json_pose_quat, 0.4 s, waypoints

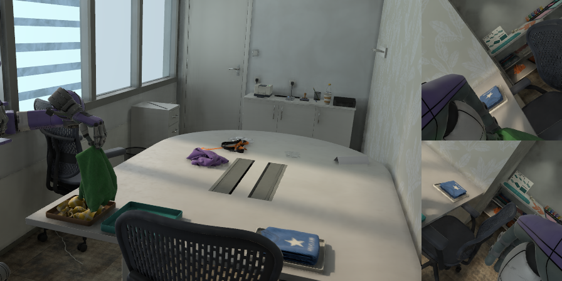R 464 -193 452, 14 1 -99, 98 14 14, 27, tips 15 26 124, 21 68 125, 4 67 125, -13 69 122. L 601 138 343, 31 0 -95, -95 0 -31, 0, tips 16 -36 125, 20 -50 126, 8 -49 126, -13 -47 122. Base. Camera 1424 -1164 782, -28 93 -26, 95 30 6
{"right": {"position": [0.464, -0.193, 0.452], "rotation": [0.048, 0.654, 0.753, 0.050], "gripper": 0.027, "thumb": [0.015, 0.026, 0.124], "index": [0.021, 0.068, 0.125], "middle": [0.004, 0.067, 0.125], "ring": [-0.013, 0.069, 0.122]}, "left": {"position": [0.601, 0.138, 0.343], "rotation": [0.111, -0.698, 0.699, -0.108], "gripper": 0.000, "thumb": [0.016, -0.036, 0.125], "index": [0.020, -0.050, 0.126], "middle": [0.008, -0.049, 0.126], "ring": [-0.013, -0.047, 0.122]}, "base": [0.000, 0.000, 0.000]}

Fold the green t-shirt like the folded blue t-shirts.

{"right": {"position": [0.464, -0.193, 0.453], "index": [0.021, 0.068, 0.126]}, "left": {"thumb": [0.019, -0.068, 0.111], "index": [0.019, -0.032, 0.118], "middle": [0.005, -0.040, 0.121]}, "base": [0.002, -0.024, -0.001]}
